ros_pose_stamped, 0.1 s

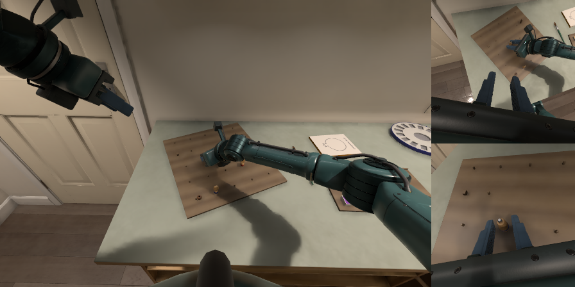R 624 29 33, 56 43 -71, 61 -79 0, 29. L 436 184 355, 49 -29 -82, -49 -87 0, 27. Base. Head 0 41. Camera 113 0 544, 75 0 -66, 0 -100 0
right_pose: {position: {x: 0.6243, y: 0.0289, z: 0.0329}, orientation: {x: -0.875, y: -0.298, z: -0.361, w: 0.124}}
right_gripper: {position: 0.0292}
left_pose: {position: {x: 0.4363, y: 0.1835, z: 0.3548}, orientation: {x: 0.923, y: -0.244, z: 0.288, w: 0.078}}
left_gripper: {position: 0.0269}
base: {forward: 0.0000, left: 0.0000, turn_left: 0.000}
head: {pan: -0.002, tilt: 0.720}

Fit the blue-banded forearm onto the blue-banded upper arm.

right_pose: {position: {x: 0.6243, y: 0.0283, z: 0.0304}, orientation: {x: -0.875, y: -0.298, z: -0.361, w: 0.123}}
left_pose: {position: {x: 0.4363, y: 0.1836, z: 0.3547}, orientation: {x: 0.923, y: -0.244, z: 0.288, w: 0.078}}
base: {forward: 0.0000, left: -0.0001, turn_left: 0.000}
